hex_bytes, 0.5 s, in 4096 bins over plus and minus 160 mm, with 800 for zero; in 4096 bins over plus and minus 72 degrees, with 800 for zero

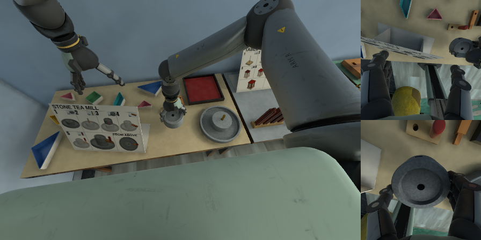R -42 613 364, -1 100 0, 87 1 49, 115, tips 0 -67 145, 23 61 147, 0 66 147, -23 61 147. L -302 356 344, 0 100 0, 99 0 14, 126, tips 0 76 145, 23 -74 147, 0 -74 147, -23 -74 147. Base. Camera 1546, 0 88 47, 100 0 0

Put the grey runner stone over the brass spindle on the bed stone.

72997C7328047FA9EB351800800800800800800800800800800800800800800800800800800000800800800800800800800800800800800800800800800
